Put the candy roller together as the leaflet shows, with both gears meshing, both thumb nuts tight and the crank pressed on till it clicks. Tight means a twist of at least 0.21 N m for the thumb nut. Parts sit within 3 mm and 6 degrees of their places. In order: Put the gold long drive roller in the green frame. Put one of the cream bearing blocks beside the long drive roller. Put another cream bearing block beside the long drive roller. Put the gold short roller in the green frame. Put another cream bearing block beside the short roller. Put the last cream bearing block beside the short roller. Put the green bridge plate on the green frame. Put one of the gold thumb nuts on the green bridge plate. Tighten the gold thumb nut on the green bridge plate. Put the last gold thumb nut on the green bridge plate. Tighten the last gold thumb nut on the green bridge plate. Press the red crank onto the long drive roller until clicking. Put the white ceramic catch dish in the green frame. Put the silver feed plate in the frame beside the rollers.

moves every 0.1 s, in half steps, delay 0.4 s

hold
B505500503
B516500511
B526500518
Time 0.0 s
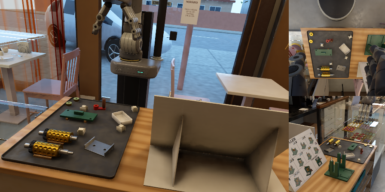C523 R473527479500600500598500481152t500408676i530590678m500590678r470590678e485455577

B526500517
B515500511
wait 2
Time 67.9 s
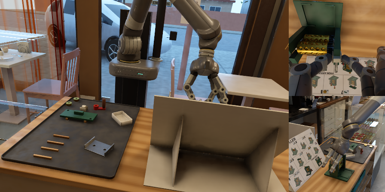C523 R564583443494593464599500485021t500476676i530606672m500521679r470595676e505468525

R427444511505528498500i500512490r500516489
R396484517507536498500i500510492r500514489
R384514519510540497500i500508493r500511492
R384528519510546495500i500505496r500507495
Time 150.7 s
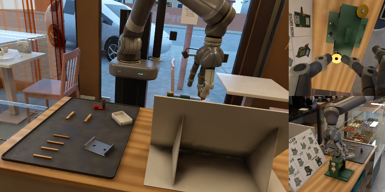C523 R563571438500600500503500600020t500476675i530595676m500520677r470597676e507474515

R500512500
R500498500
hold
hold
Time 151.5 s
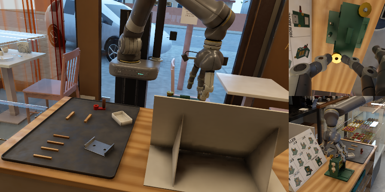C523 R563573437500600500503500600020t500476675i530595676m500520677r470597676e507475514

R498482499
R499486502
R499494502
hold
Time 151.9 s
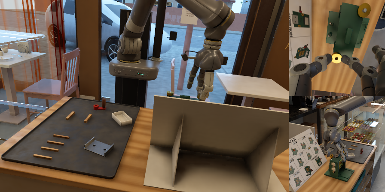C523 R562573438500600500503500600020t500476675i530595676m500520677r470597676e507475514

hold
R500500500
R501502498
R501506498
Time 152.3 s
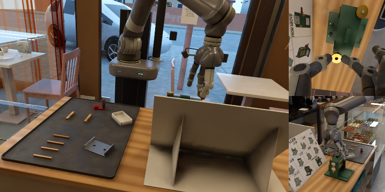C523 R562570438500600500503500600021t500476675i530595676m500520677r470597676e507474515

R500510500
R500510500
R500510500
R500512500
R500512500
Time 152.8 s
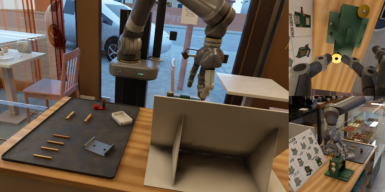C523 R562571437500600500503500600021t500476675i530595676m500520677r470597676e507474514

R498510499
R498510499
R498508499
hold
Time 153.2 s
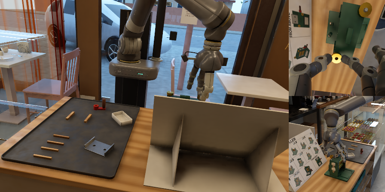C523 R563574437500600500503500600021t500476675i530595676m500520677r470597676e507475514

hold
Rt500509497m500485495
hold
R498500499500506500500
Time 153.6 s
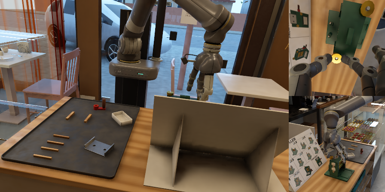C523 R563576437500600500503500600021t500476675i530595676m500520677r470597676e507476513

R498500499500514500500
R498500499500528500500
R500500500500546500500t500508497m500486495
R499500502500566500500
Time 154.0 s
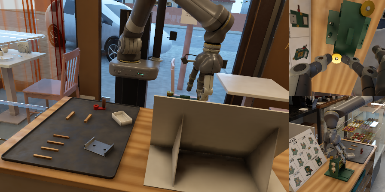C523 R563576437500600500503500600021t500476675i530595676m500520677r470597676e507476513

R499500502500586500500
R499500502500598500500
R500500500500600500500
R500500500500600500500
